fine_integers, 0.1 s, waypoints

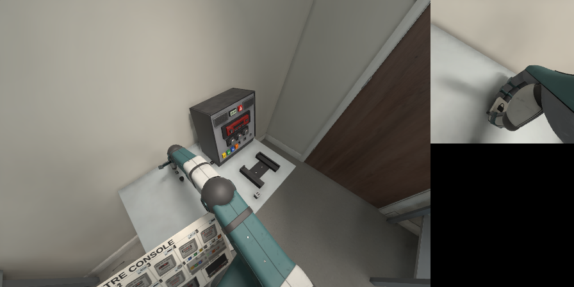R 180 724 34, -13 -17 -98, 31 93 -20, 26, tips 15 25 124, 21 66 126, 4 66 125. Base. Head 42 48. Camera -2 226 790, 50 45 -74, 67 -74 0
17992,72354,3394,-4956,-29853,2925,2576,1486,2514,12392,2093,6570,12554,390,6610,12496,0,0,0,7378,8371

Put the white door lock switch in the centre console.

17997,72379,3664,-5109,-29792,3013,1076,1689,4473,11813,2093,5070,12154,390,5910,12296,0,1,0,7498,8378
